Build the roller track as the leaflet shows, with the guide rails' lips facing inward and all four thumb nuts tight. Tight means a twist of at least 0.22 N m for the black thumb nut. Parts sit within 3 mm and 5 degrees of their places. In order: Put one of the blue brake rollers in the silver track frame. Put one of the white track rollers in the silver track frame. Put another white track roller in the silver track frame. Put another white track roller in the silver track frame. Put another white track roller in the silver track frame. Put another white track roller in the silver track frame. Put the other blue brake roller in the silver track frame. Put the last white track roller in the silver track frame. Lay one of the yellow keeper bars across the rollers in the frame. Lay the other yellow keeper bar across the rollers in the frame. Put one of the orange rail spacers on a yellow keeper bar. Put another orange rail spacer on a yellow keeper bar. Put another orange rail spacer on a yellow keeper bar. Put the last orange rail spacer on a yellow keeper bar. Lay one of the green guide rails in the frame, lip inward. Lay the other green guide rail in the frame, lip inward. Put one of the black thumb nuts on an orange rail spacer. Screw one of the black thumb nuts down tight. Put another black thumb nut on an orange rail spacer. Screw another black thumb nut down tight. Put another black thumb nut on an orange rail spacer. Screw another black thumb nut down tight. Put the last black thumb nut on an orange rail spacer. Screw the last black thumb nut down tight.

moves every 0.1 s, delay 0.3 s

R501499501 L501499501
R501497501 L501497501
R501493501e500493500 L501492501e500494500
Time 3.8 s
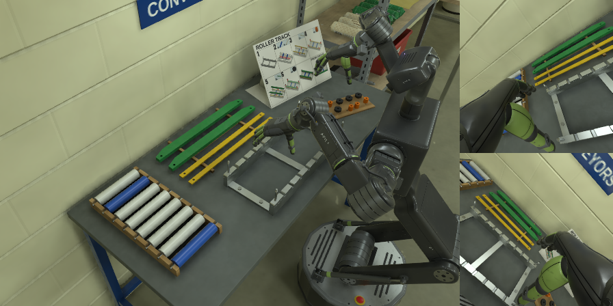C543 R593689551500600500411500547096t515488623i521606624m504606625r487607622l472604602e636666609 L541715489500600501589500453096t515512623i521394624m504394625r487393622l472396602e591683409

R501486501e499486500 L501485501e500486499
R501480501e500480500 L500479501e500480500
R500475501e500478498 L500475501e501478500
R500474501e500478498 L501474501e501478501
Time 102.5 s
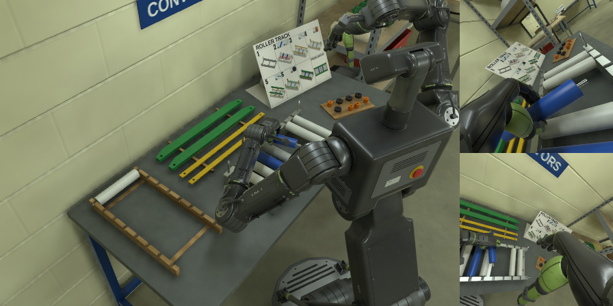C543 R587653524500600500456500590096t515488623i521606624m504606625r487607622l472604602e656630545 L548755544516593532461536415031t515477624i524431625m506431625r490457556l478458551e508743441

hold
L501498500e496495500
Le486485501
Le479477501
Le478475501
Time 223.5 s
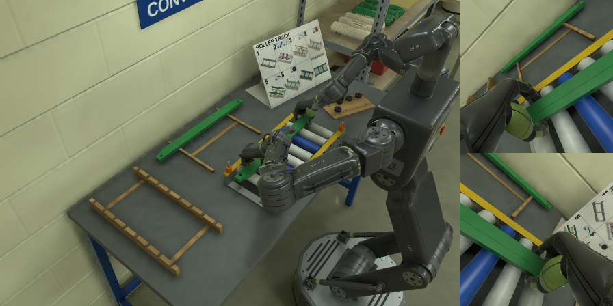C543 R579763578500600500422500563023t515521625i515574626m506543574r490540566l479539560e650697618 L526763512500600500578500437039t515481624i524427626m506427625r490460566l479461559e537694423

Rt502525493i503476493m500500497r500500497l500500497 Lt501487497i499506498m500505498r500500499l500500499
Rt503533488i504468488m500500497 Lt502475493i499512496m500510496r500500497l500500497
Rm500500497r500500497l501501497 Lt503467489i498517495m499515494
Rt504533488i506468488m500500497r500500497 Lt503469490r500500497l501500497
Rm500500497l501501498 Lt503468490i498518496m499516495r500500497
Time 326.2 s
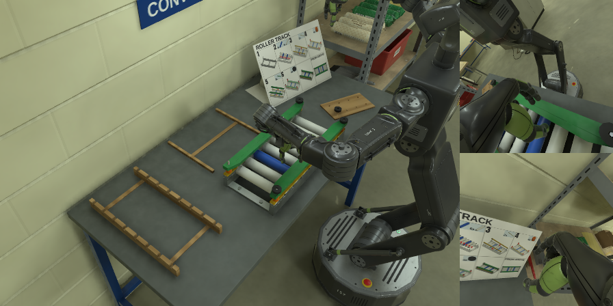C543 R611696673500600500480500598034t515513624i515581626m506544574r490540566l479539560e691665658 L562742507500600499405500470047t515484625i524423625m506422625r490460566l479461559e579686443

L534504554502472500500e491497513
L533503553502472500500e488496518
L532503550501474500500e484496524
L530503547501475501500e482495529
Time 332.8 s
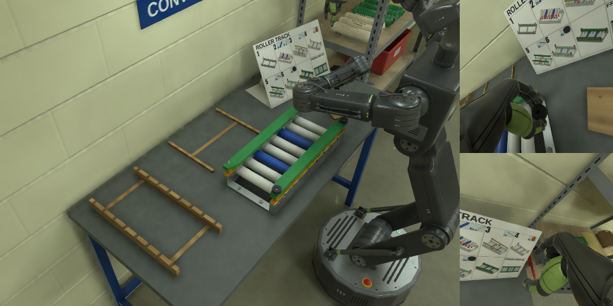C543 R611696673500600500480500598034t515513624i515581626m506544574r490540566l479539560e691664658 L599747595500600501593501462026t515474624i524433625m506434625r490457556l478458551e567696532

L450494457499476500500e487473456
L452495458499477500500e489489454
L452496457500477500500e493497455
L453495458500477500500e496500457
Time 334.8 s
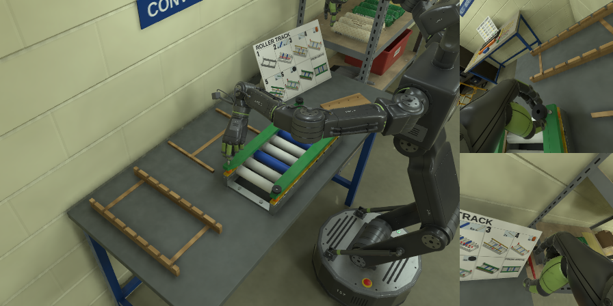C543 R611696673500600500480500598034t515513624i515581626m506544574r490540566l479539560e691665658 L503745508500600501532499595026t515474624i524433625m506434625r490457556l478458551e562682476

hold
hold
hold
L502499501
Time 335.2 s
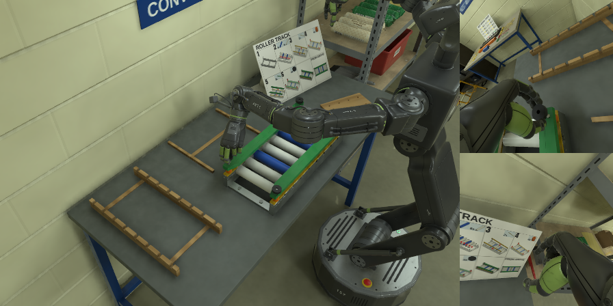C543 R611696673500600500480500598034t515513624i515581626m506544574r490540566l479539560e691665658 L503746508500600500532500595026t514474624i524434625m507433625r490457556l478458551e562682476

L502498502
hold
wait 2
L502503499t502483496
L502506498
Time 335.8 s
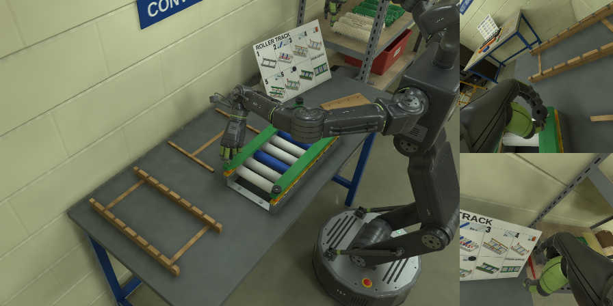C543 R611696673500600500480500598034t515513624i515581626m506544574r490540566l479539560e691665658 L503745509500600500532500595026t514474624i524434625m507433625r490457556l478458551e562682476

L502506498
L502505499
L502505499
L502504500
L501502500
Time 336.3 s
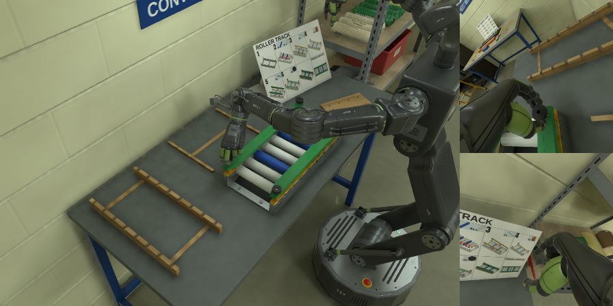C543 R611696673500600500480500598034t515513624i515581626m506544574r490540566l479539560e691665658 L503748508500600500532500595026t515474625i524434625m507434625r490457556l478458551e562684476

hold
hold
hold
hold
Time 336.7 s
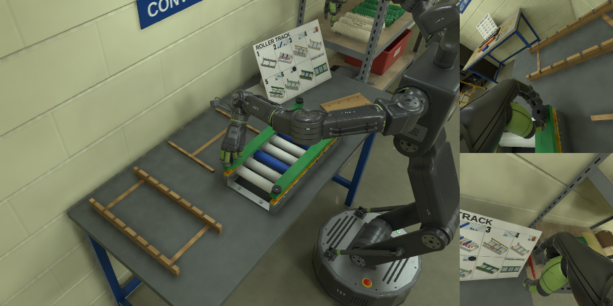C543 R611696673500600500480500598034t515513624i515581626m506544574r490540566l479539560e691665658 L503750508500600500532500595026t515474625i524434625m507434625r490457556l478458551e561684476

hold
L502498499
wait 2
L502500499
L502501499500502500500
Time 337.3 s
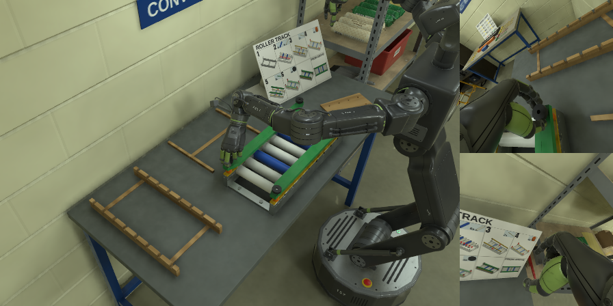C543 R611696673500600500480500598034t515513624i515581626m506544574r490540566l479539560e691665658 L503750508500600500532500595026t515475625i524434625m507434625r490457556l478458551e562684476

L502501499500514500500
L501500499500528500500
L501500499500539500500
L501500499500545500500
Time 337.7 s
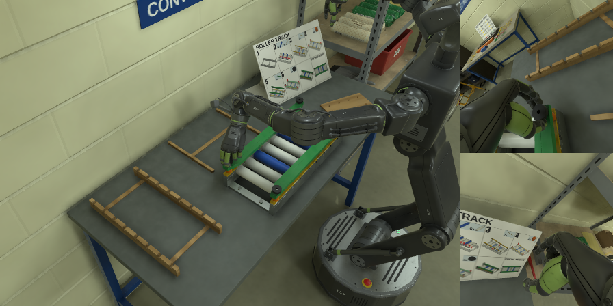C543 R611696673500600500480500598034t515513624i515581626m506544574r490540566l479539560e691665658 L503751508500600500540500592026t516475625i524434625m507434625r490457556l478458551e562684474

L501500499500546500500e517500464
L501500499500547500500
L502500500500548500500
L502500500500547500500
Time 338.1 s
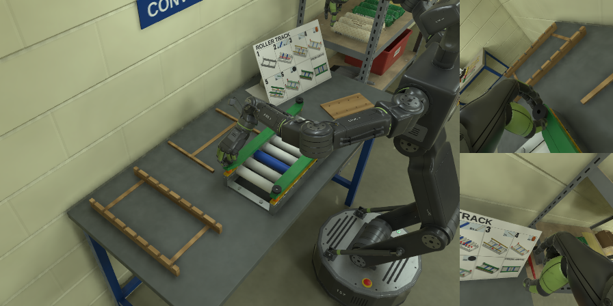C543 R611696673500600500480500598034t515513624i515581626m506544574r490540566l479539560e691665658 L503751508500600501586499552026t517475625i524434625m507434625r490457556l478458551e568684459

L503500499500545500500
L503500499500543500500
L503500499501539500500
L503500499501536500500t498484495i498510497
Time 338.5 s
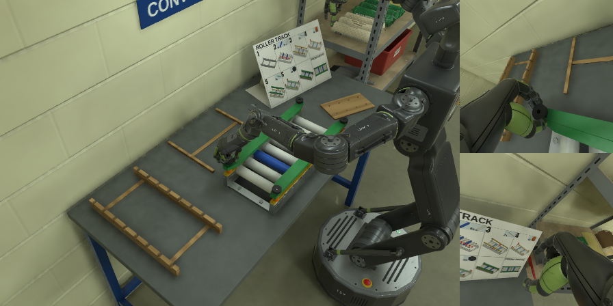C543 R611696673500600500480500598034t515513624i515581626m506544574r490540566l479539560e691665658 L503751508501600500599499486025t517474625i524433625m507434625r490457556l478458551e576686447

L502500499500526500500
L502500499500512500500
hold
hold
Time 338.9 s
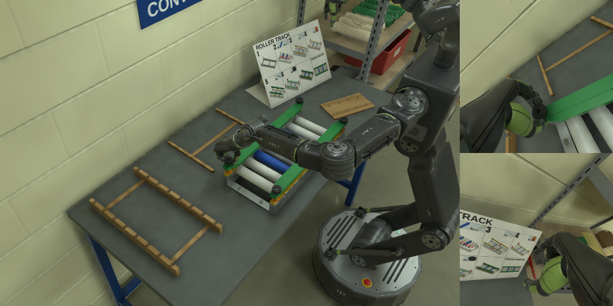C543 R611696673500600500480500598034t515513624i515581626m506544574r490540566l479539560e691665658 L503751508501600500579499439026t516474624i523433625m507433626r490457556l478458551e578687445

hold
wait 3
Re500500500 Le500506500
hold
Re500500500 Le500508500
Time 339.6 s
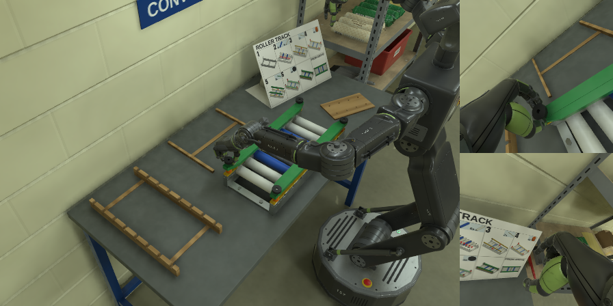C543 R611696673500600500480500598034t515513624i515581626m506544574r490540566l479539560e691665658 L503751508501600500578500438026t516474624i523433625m507433626r490457556l478458551e578687445

hold
Le501507501
hold
Re498500500 Le500508501
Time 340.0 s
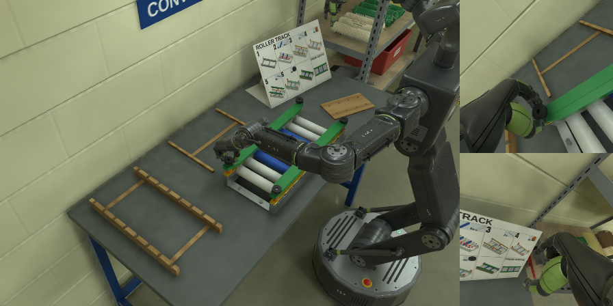C543 R611696673500600500480500598034t515513624i515581626m506544574r490540566l479539560e691665658 L503751508501600500578500438026t516474624i523433625m507433626r490457556l478458551e579689444

Lt498484496
L502500499500500500500e501508501
Le501511501
hold
